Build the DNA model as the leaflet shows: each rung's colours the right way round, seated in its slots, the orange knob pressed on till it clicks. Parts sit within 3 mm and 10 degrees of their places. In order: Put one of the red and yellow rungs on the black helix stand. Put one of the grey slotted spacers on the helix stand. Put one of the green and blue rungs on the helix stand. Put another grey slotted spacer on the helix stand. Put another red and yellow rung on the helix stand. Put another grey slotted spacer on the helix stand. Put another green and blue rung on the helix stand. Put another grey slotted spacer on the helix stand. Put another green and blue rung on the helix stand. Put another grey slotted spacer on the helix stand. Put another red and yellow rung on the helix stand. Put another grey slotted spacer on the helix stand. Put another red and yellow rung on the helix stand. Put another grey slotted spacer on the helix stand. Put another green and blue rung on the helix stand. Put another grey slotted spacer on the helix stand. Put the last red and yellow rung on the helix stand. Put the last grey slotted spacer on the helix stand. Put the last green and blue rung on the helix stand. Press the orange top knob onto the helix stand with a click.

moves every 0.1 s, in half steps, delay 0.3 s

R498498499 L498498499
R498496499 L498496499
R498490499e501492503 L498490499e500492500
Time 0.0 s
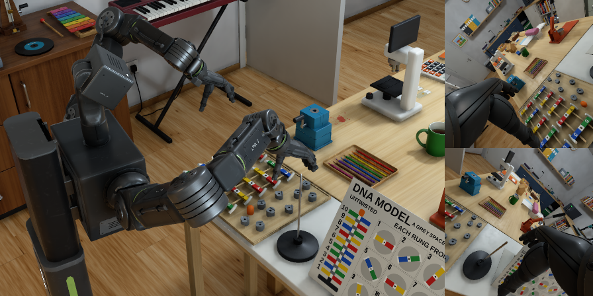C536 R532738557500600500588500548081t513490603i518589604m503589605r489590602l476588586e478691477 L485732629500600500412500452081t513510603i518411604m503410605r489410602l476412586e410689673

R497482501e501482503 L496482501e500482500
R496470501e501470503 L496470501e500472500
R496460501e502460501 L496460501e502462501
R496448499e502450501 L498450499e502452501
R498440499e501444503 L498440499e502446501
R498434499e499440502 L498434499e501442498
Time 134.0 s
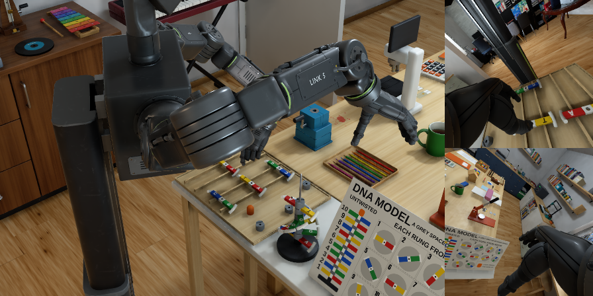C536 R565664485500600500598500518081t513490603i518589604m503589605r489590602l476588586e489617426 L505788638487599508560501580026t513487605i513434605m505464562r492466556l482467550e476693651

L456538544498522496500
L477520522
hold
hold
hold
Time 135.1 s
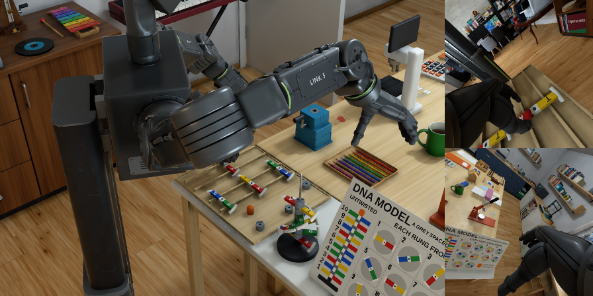C536 R565664485500600500598500518081t513490603i518589604m503589605r489590602l476588586e490617426 L491803654494600508578500562022t513485605i513437605m505464562r492466556l482467550e472701649

L499514499t500495500i500506500
L499508499t500495500i500506500
Lt500495500i500506500
Lt500495500i501506500
Lt500494500i501506500
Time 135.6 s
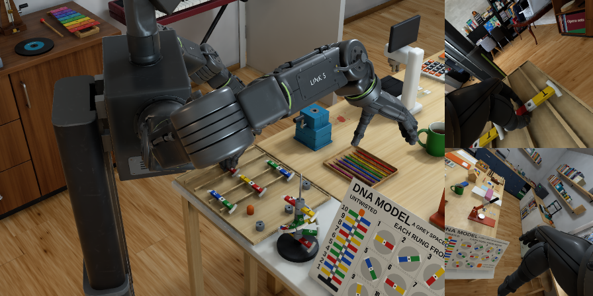C536 R565664485500600500598500518081t513490603i518589604m503589605r489590602l476588586e490617426 L491808654493599508579501562011t513478605i513444606m505464562r492466556l482467550e475707644

Lt500494500i501506500
Lt500496498i500505498
Lt500491497i501509496m500500498r500500498l500500499
L499494499t501487495i502513494m500500497l501500498e504492504
L499470499500496500500i502512496r500500497e494468527
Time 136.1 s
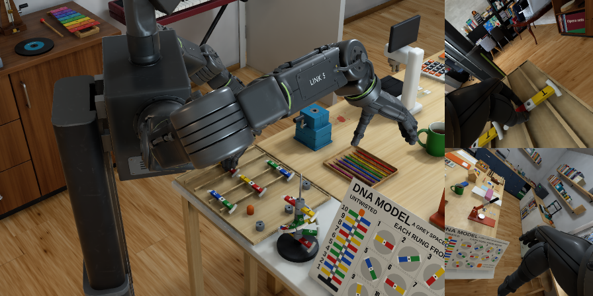C536 R565664485500600500598500518081t513490603i518589604m503589605r489590602l476588586e489617426 L491809654493599508579500562004t513473606i513450607m505464562r492466556l482467550e475707643

L501442493500488500500m500500497l501500498e481444546
L518412467499466499500r500500498l500500498
L538396434499446499500i502512495m500500497r500500498l500500498
L557392402499432499500
L569396384499428501500m500500497r500500498l500499498
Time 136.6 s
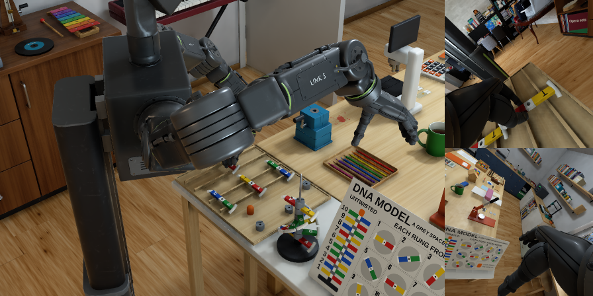C536 R566664485500600500598500518081t513490603i518589604m503589605r489590602l476588586e489617426 L491805654493599508578500563003t513472604i513451606m505463559r492466553l483467548e474703647

L574400375499432501500
L577402369497436500500i502512496m500500498r500500498l500499498e496460516
L579402368497444500500
L577402366497450500500m500499498r500499498
L577402366497460500500
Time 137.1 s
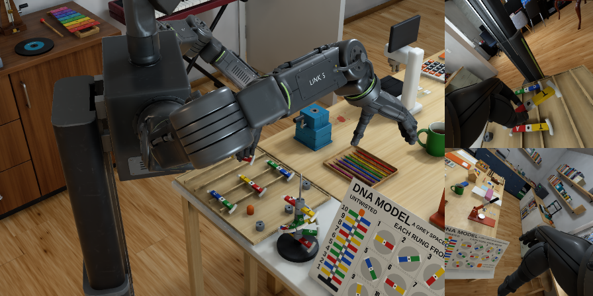C536 R565664485500600500598500518081t513490603i518589604m503589605r489590602l476588586e489617426 L504784634491599506542499591003t513472604i513451605m505463555r492466550l482466545e467690655

L577402366497468500500
L577402366497478500500e560484483
L577402366497486500500e573484475
L576404368497496500500e590484464
L576406368499502499500
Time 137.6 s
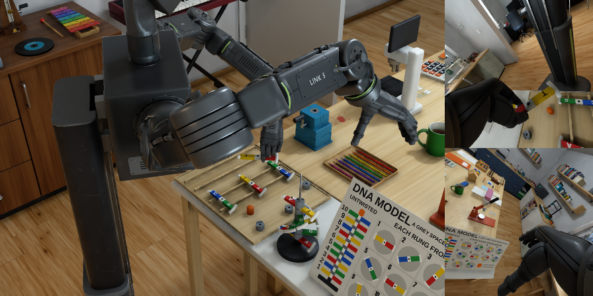C536 R565664485500600500598500518081t513490603i518589604m503589605r489590602l476588586e490617426 L518766610490599503515499599003t513472604i513450605m505462553r492466548l482466543e471685656

L577418364499508499500
L578434362499512499500
L569462378500512500500
L554484402500510500500e581504423
L532498440
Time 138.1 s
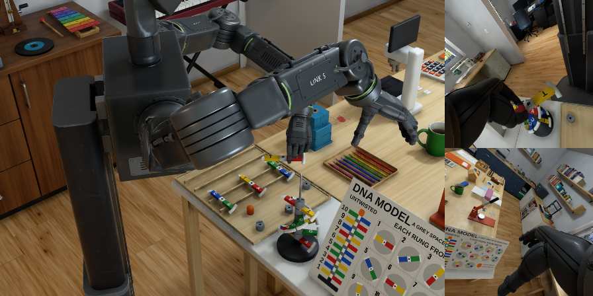C536 R565664485500600500598500518081t513490603i518589604m503589605r489590602l476588586e489617426 L535747581490599501512500599003t513472604i513450605m505462553r492466548l482466543e488682649

L515500470
hold
L499500499499500499500
hold
hold
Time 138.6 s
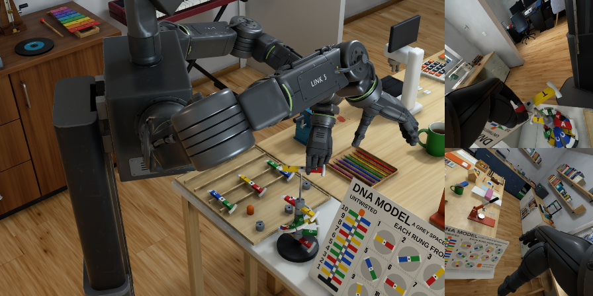C536 R566664484500600500598500518081t513490603i518589604m503589605r489590602l476588586e489617426 L545744565489599502517500598003t513472604i513450605m505462553r492466548l482466543e503683636

L496502504500502497500
L493504507498506496500
L493506507
L494508506
L497508503
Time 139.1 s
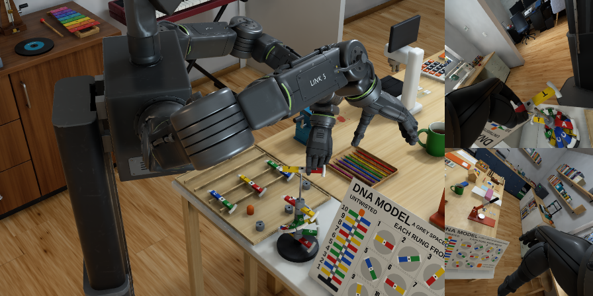C536 R566664485500600500598500518081t513490603i518589604m503589605r489590602l476588586e489617426 L545744565490599502518500598003t513472604i513450605m505462553r492466548l482466543e503683635

L497508503
L497512500
L497516500
L497514500
hold
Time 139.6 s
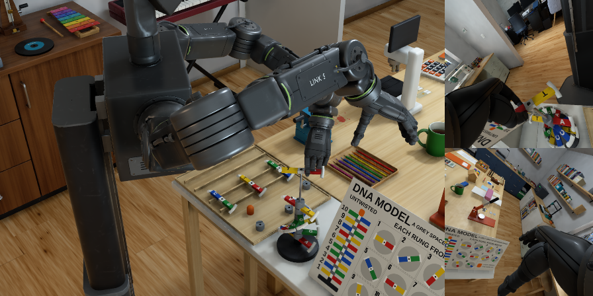C536 R565664485500600500598500518081t513490603i518589604m503589605r489590602l476588586e489617426 L544746566491600501520501598003t513472604i513450605m505462553r492466548l482466543e502684636

hold
hold
hold
L497510500
L497526500
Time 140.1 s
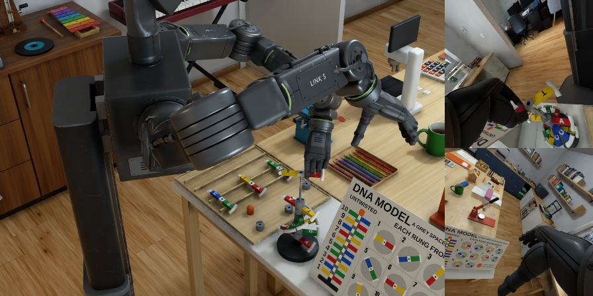C536 R565664485500600500598500518081t513490603i518589604m503589605r489590602l476588586e489617426 L544748566491600501520500598003t513472604i513450605m505462553r492466548l482466543e502685635

L497554500
L499578501
L499596501501500499500e502544472
L497596500e501546470
L496578502e502536474
L496556502
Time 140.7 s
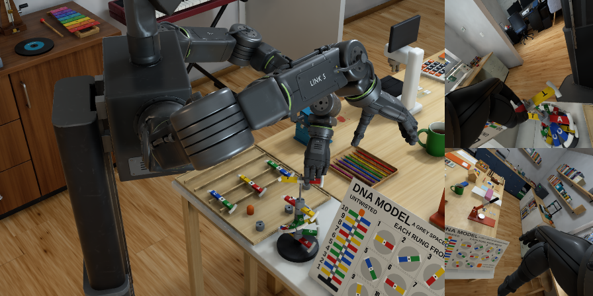C536 R565664485500600500598500518081t513490603i518589604m503589605r489590602l476588586e489617426 L544755566491600501520501598003t513472604i513450605m505462553r492466548l482466543e502689634

L497530500499506499500
L497514500499512499500
hold
hold
hold
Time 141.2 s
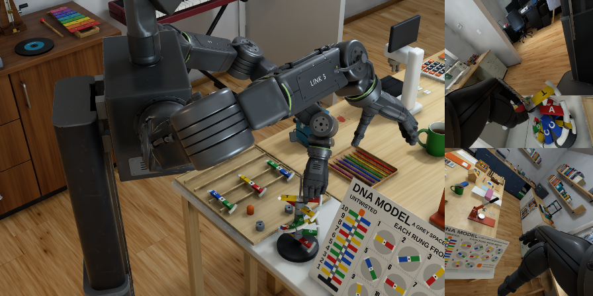C536 R566664485500600500598500518081t513490603i518589604m503589605r489590602l476588586e489617426 L544770566491600502521500598003t513472604i513450605m505462553r492466548l482466543e503696629

L497498500501502499500
hold
hold
L499500501500500500500
hold
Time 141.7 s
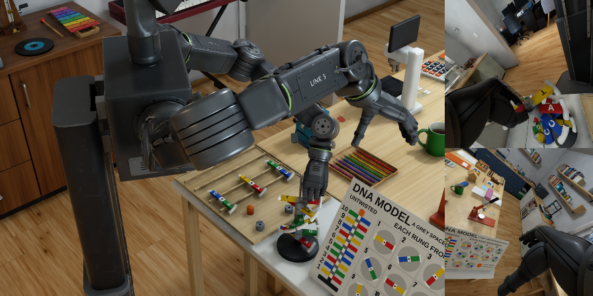C536 R566664485500600500598500518081t513490603i518589604m503589605r489590602l476588586e489617426 L544770566492600502525500597003t513472604i513450605m505462553r492466548l482466543e503697628

hold
L497498500
Lt500494498i501507498
Lt500499500i500500501
Lt500501500i500499500
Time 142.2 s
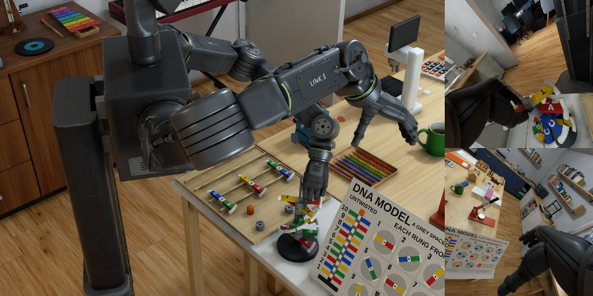C536 R565664485500600500598500518081t513490603i518589604m503589605r489590602l476588586e489617426 L544771566492600502525500597003t513472604i513450605m505462553r492466548l482466543e503697628

Lt500502500i500499499
Lt500502500i500498499
Lt500502500i499497500
L499496501t500508500i499491500m500501504r500500502l500501502
L497492503t500513500i500487500m500501503r500501503l500501504
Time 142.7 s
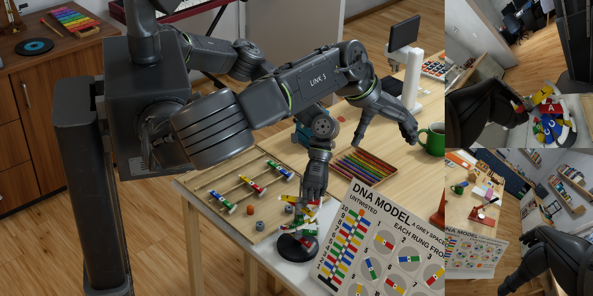C536 R565664485500600500598500518081t513490603i518589604m503589605r489590602l476588586e489617426 L544770566492600502525500597006t513474605i513449606m505462553r492466548l482466543e503696628

L500478503t500512500i500488500m500501506
L504454504m500500505r500500505
L521444528m500500505r500500504l500500501
L544450567m500500503l500500501
L536466590500490500500m500500502r500500502l500500501e491476527
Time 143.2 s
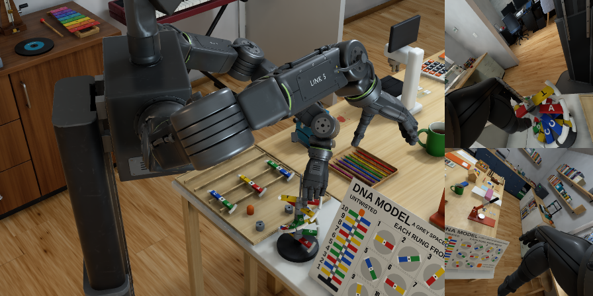C536 R566664485500600500598500518081t513490603i518589604m503589605r489590602l476588586e489617426 L544769566492600502525500597024t513486605i513436606m505463557r492466550l482467547e503696628

L497482588500474503500l500500501e462478555
L461490568500454503500l501500502e438476577
L445494541500436506500e424482580
L444496521500424506500e424484571
L449498510499416504500e428482561
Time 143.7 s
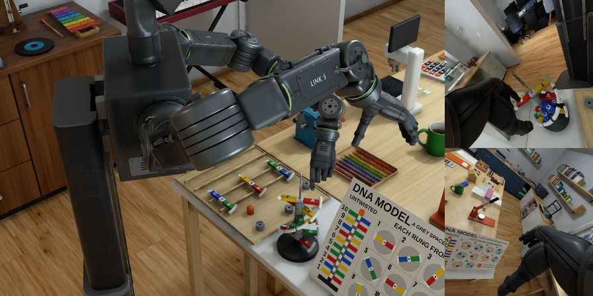C536 R566664485500600500598500518081t513490603i518589604m503589605r489590602l476588586e489617426 L550761575492600502523500597028t513489605i512433606m505463562r492466555l482467548e501691634

L452502504499414504500
L452504504496414504500
L451508506494414506500
L448512506493416504500
L446518504493416504500
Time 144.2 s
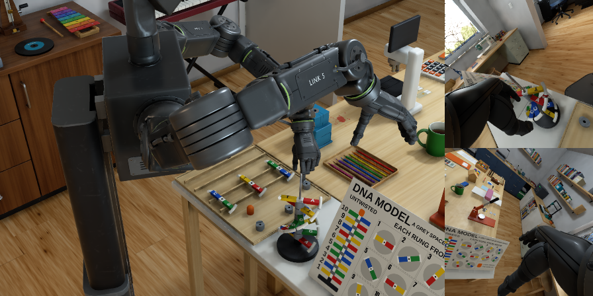C536 R565664485500600500598500518081t513490603i518589604m503589605r489590602l476588586e489617426 L540761583489599498476499597028t513489605i512433606m505463562r492466555l482467550e487687648

L448524503493416504500
L452534504492414503500
L455546507490412502500
L456566508490412502500
L458590510489414500500
